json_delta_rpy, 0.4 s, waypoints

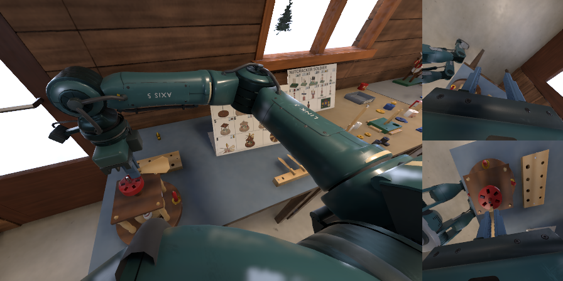R 368 83 246, 0 -1 -100, 100 -1 0, 8. L 327 469 285, 0 -1 -100, 89 45 0, 51. Base. Head -20 43. Camera 107 -28 548, 68 -25 -69, -34 -94 0

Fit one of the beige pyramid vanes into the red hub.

{"right": {"position": {"x": -0.3, "y": -0.7, "z": -6.2}, "rotation": {"roll": 0.1, "pitch": -0.1, "yaw": 0.0}, "grip": 0.05}, "left": {"position": {"x": 0.0, "y": 0.2, "z": -0.2}}, "base": {"forward": -0.1, "left": -0.2, "turn_left": 0.0}, "head": {"pan": -0.2, "tilt": 0.0}}
